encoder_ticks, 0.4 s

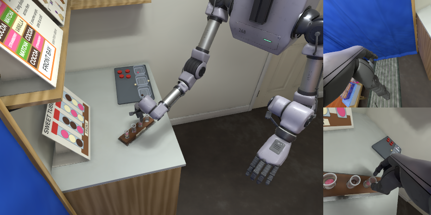R joints 26 -3 47 -36 -91 120, 492 -342 87, 0 0 -100, -38 -92 0, 11, tips 15 28 124, 22 65 126, 5 43 74, -11 40 65, -27 37 59. L joints 4 14 127 11 -93 8, 457 313 314, 0 0 -100, -100 0 0, 96, tips 15 12 123, 26 -105 124, 5 -106 125, -16 -106 122, -40 -102 103. Torso joints 779. Base. Camera 1023 394 1040, -50 -52 -70, -72 69 0
2347,2008,2582,1633,1014,3409,11,15,28,124,22,65,126,5,43,74,-11,40,65,-27,37,59,2089,2203,3494,2177,991,2141,96,15,12,123,26,-105,124,5,-106,125,-16,-106,122,-40,-102,103,779,0,0,2048

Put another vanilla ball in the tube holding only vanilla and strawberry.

2319,2022,2658,1643,979,3379,11,15,29,124,22,65,126,5,43,74,-11,40,66,-27,37,59,2088,2202,3495,2176,991,2141,96,15,12,123,26,-105,124,5,-106,125,-16,-106,122,-40,-102,103,779,0,0,2048
